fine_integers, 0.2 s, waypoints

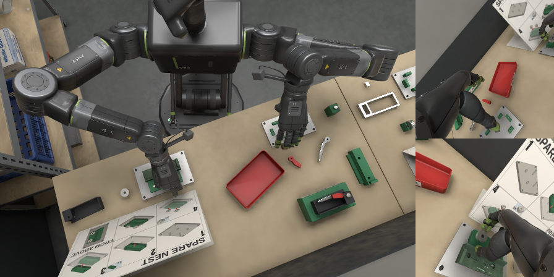R 483 -68 57, -1 0 -100, 95 31 -1, 42, tips 15 18 124, 24 75 125, 6 75 125, -10 40 66, -22 40 59. L 340 253 203, 0 0 -100, -100 -2 0, 96, tips 15 12 123, 21 -106 124, 4 -106 125, -13 -107 122, -28 -104 102. Base. Camera 574 45 1009, -23 0 -97, -1 100 0
48306,-6758,5668,-18404,-25334,93,4170,1484,1823,12428,2381,7490,12547,584,7495,12540,-998,4028,6584,-2180,3953,5908,34049,25306,20344,-22407,22014,0,9600,1502,1197,12309,2111,-10566,12424,400,-10620,12530,-1255,-10690,12154,-2815,-10437,10222,0,0,0

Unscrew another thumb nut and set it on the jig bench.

48419,-6573,5740,-26948,-16133,47,4221,1524,1861,12427,2353,7474,12545,583,7500,12537,-991,4023,6536,-2166,3954,5916,34075,25406,20336,-22414,22013,-21,9600,1501,1196,12309,2111,-10564,12424,400,-10617,12531,-1256,-10692,12153,-2815,-10435,10223,50,-72,-6
